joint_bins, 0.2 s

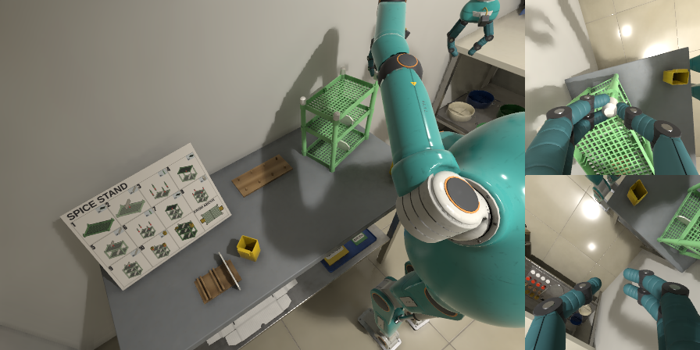R joints 96 93 -61 111 114 -105 2, 362 -337 376, 0 0 -100, 73 68 0, 28, tips 0 -23 145, 12 22 146, -12 22 147. L joints 118 -4 -72 18 -81 95 -149, 517 -157 304, 5 -6 -100, -95 29 -7, 6, tips 0 12 144, 12 -12 145, -12 -12 146. Torso joints 485. Base. Camera -89 596 883, 60 -26 -76, -52 -85 -12

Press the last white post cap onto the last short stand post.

128 128 128 128 128 128 128 56 128 128 128 128 128 128 128 128 128 129 126 128 122 128 128 125 0 128 128 128 128 128 128 128 128 128 128 128 128 128
